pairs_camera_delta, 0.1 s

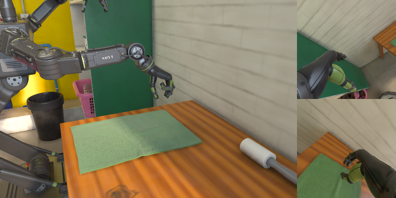R 55 -17 990, 7 93 35, 94 -18 30, 29, tips 15 25 125, 23 69 125, 6 69 125, -10 41 66, -21 39 60. L -279 -463 1235, 2 93 36, -93 15 -34, 96, tips 15 12 123, 21 -106 124, 4 -106 125, -13 -107 122, -28 -104 102. Camera 469, -2 -93 -36

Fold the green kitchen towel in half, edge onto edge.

R: position x=-16 y=-18 z=+15 rotation rx=-0.2 ry=-7.2 rz=+1.9 grip=+3 thumb thumb_x=+0 thumb_y=-2 thumb_z=+0 index index_x=+0 index_y=+1 index_z=+0 middle middle_x=+0 middle_y=+1 middle_z=+0 little little_x=+0 little_y=+0 little_z=+0 | L: position x=+0 y=+0 z=+0
